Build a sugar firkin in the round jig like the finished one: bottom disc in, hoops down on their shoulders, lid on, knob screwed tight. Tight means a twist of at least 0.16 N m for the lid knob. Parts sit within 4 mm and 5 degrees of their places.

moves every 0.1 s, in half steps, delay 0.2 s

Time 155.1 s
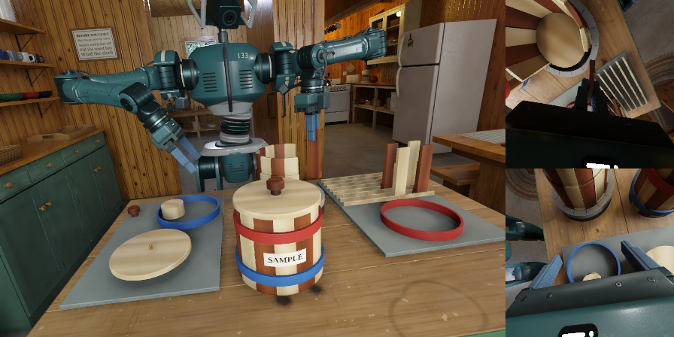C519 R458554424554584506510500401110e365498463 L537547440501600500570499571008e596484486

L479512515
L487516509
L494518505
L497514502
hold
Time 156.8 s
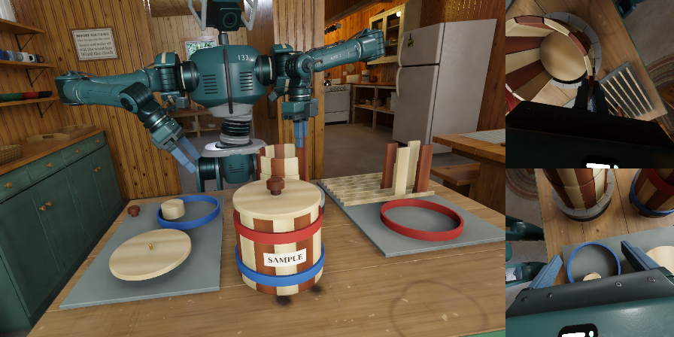C519 R458554424554584506510500401110e365499463 L531552443500600499572500570008e593485483

L500510500500500500500
L500510500
L500510500
L500512500
L500512500
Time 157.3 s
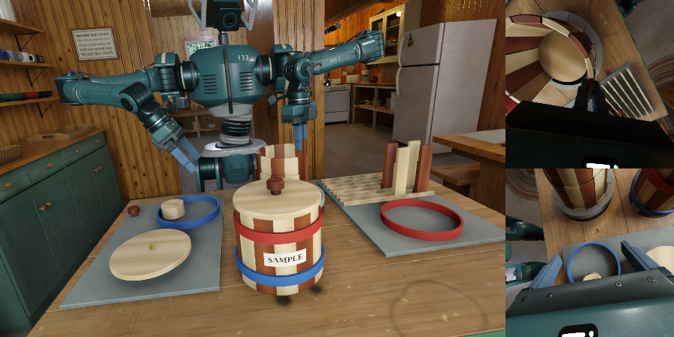C519 R458554424554584506510500401110e365499463 L530554443501600499571500570008e593486483

L498512501
L498510501
L498510501
hold
L499504498
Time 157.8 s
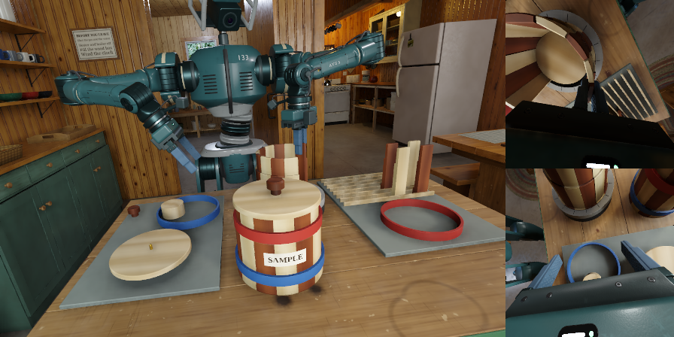C519 R458554424554584506510500401110e365499463 L530557443501600499571500570008e593488482

hold
hold
hold
L500500500498500501520
hold
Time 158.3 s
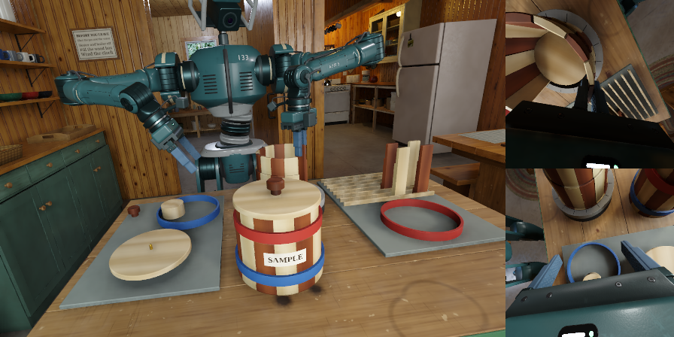C519 R458554424554584506510500401110e365499463 L530558443501600500571500570008e593488482

hold
hold
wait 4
L500494500
L498488501
L498480501
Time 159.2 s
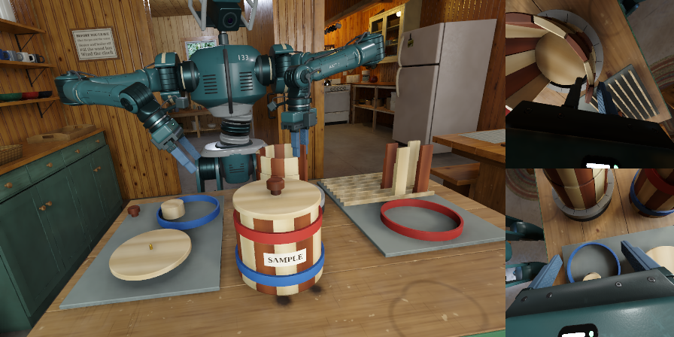C519 R458554424554584506510500401110e365499463 L530558443500600499571501570028e593488482

L500472500
L500458500
L506450501500498500500e504474509
L535458494500486500500
L568476485500474500500
